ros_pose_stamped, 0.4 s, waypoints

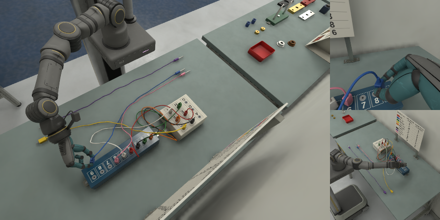R 582 -398 131, 43 49 -76, 74 -67 -1, 5, tips 12 27 104, 13 52 105, 6 38 52. Base. Camera 804 -329 747, -33 36 -87, 62 78 10
pose: {position: {x: 0.5817, y: -0.3985, z: 0.1310}, orientation: {x: -0.858, y: -0.380, z: -0.312, w: 0.145}}
gripper: {position: 0.0051}
thumb: {thumb_x: 0.0123, thumb_y: 0.0269, thumb_z: 0.1039}
index: {index_x: 0.0132, index_y: 0.0515, index_z: 0.1050}
middle: {middle_x: 0.0057, middle_y: 0.0377, middle_z: 0.0522}
base: {forward: 0.0000, left: 0.0000, turn_left: 0.000}

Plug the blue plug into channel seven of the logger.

pose: {position: {x: 0.6118, y: -0.3692, z: 0.1064}, orientation: {x: -0.846, y: -0.327, z: -0.388, w: 0.162}}
gripper: {position: 0.0000}
thumb: {thumb_x: 0.0133, thumb_y: 0.0345, thumb_z: 0.1019}
index: {index_x: 0.0142, index_y: 0.0438, index_z: 0.1024}
middle: {middle_x: 0.0056, middle_y: 0.0380, middle_z: 0.0530}
base: {forward: 0.0000, left: -0.0002, turn_left: 0.000}
